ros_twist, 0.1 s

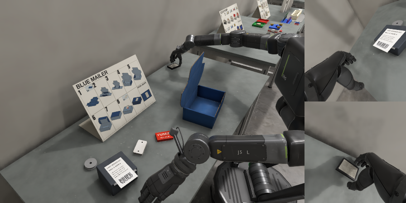R 584 -622 814, -1 1 -100, 74 -68 -1, 67, tips 15 7 125, 21 90 125, 4 89 125, -12 91 121, -28 92 108. L 608 518 914, 1 0 -100, -86 -51 -1, 77, tips 15 -1 124, 21 -93 126, 4 -93 125, -13 -94 121, -27 -95 107. Base. Camera 587 875 1550, 10 -80 -60, -99 -12 1

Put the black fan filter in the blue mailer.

right_twist: {linear: {x: 0.042, y: 0.013, z: -0.008}, angular: {x: 0.00, y: 0.00, z: 0.00}}
right_gripper: {position: 0.071}
right_thumb: {thumb_x: 0.000, thumb_y: 0.000, thumb_z: 0.000}
right_index: {index_x: 0.000, index_y: 0.000, index_z: 0.000}
right_middle: {middle_x: 0.000, middle_y: 0.000, middle_z: 0.000}
right_ring: {ring_x: 0.000, ring_y: 0.000, ring_z: 0.000}
right_little: {little_x: 0.000, little_y: 0.000, little_z: 0.000}
left_twist: {linear: {x: 0.000, y: 0.000, z: 0.000}, angular: {x: 0.00, y: 0.00, z: 0.00}}
left_gripper: {position: 0.077}
left_thumb: {thumb_x: 0.000, thumb_y: 0.000, thumb_z: 0.000}
left_index: {index_x: 0.000, index_y: 0.000, index_z: 0.000}
left_middle: {middle_x: 0.000, middle_y: 0.000, middle_z: 0.000}
left_ring: {ring_x: 0.000, ring_y: 0.000, ring_z: 0.000}
left_little: {little_x: 0.000, little_y: 0.000, little_z: 0.000}
cmd_vel: {linear: {x: 0.000, y: 0.000}, angular: {z: 0.00}}
